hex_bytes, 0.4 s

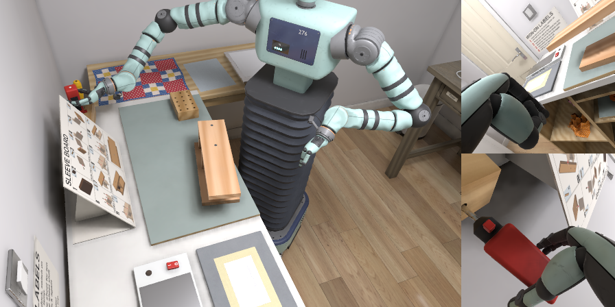R -544 823 1103, -100 5 -1, 1 -6 -100, 78, tips 12 -6 104, 18 84 105, 3 85 105. L 288 890 856, -28 93 -23, 54 35 77, 0, tips 18 -37 68, 14 -41 105, 5 -37 62. Base. Camera 1867, 3 70 71, 100 -5 0

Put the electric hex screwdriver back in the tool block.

7FA80965D80080080006B800800800800800800800800800800800800800800800FFF800800800800800800800800800800800800
